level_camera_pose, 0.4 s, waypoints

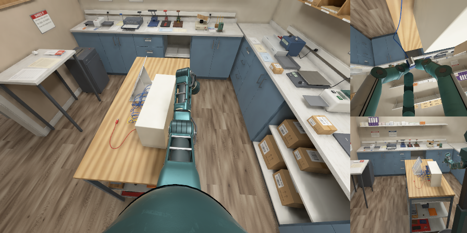R 80 525 691, -5 58 81, -72 -58 37, 12, tips 0 -7 151, 17 10 155, -14 8 153. Base. Head 0 50. Camera 822, 0 77 64, 100 0 0
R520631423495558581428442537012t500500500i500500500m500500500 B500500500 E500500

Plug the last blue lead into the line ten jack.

R516613409487534593426434514000t500510495i485492493
